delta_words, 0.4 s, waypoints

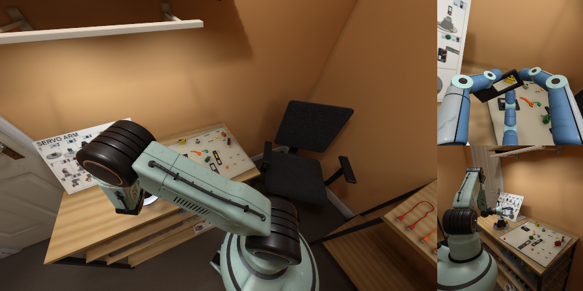R -325 561 449, -1 8 100, 100 5 0, 31, tips 0 -23 146, 20 12 146, -21 12 146. Base. Head -48 48. Camera 1553, 0 74 67, 100 0 0

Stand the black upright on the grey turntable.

R left 28 up 8 near 32 tipaway 3 ccw 10 tipright 12 close 15t499510497i493496497m510491495 B500500500
